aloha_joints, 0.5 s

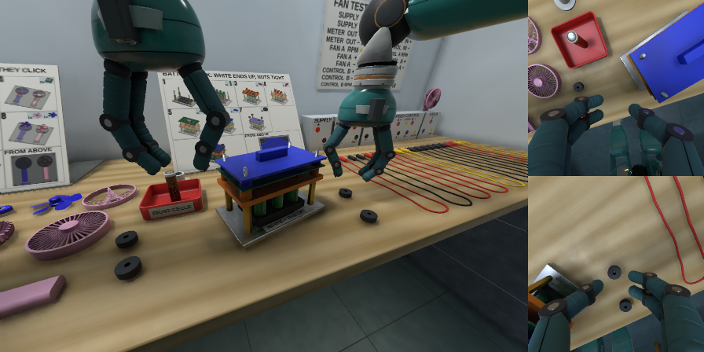R joints 92 67 -74 102 -90 82 -19, 499 -219 62, 0 0 -100, -25 -97 0, 34, tips 0 -26 146, 12 25 147, -12 25 147. L joints 99 50 -64 119 -88 95 -9, 396 69 135, 1 0 -100, -15 -99 0, 34, tips 0 26 145, 12 -25 146, -12 -25 146. Torso joints 432. Head -6 25. Camera 194 -9 201, 90 -9 -42, -10 -99 0
[1.730, 0.876, -1.124, 2.070, -1.539, 1.664, -0.157, 0.27, 0.000, 0.026, 0.145, 0.012, -0.025, 0.146, -0.012, -0.025, 0.146, 1.614, 1.168, -1.293, 1.788, -1.579, 1.426, -0.332, 0.27, 0.000, -0.026, 0.146, 0.012, 0.025, 0.147, -0.012, 0.025, 0.147, 0.432, -0.104, 0.436]

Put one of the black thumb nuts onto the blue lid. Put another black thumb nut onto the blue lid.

[1.514, 1.076, -1.169, 2.300, -1.695, 1.559, 0.373, 0.27, 0.000, 0.026, 0.145, 0.012, -0.025, 0.146, -0.012, -0.025, 0.146, 1.614, 1.168, -1.294, 1.788, -1.579, 1.426, -0.332, 0.27, 0.000, -0.027, 0.145, 0.012, 0.025, 0.146, -0.012, 0.025, 0.146, 0.432, -0.104, 0.436]
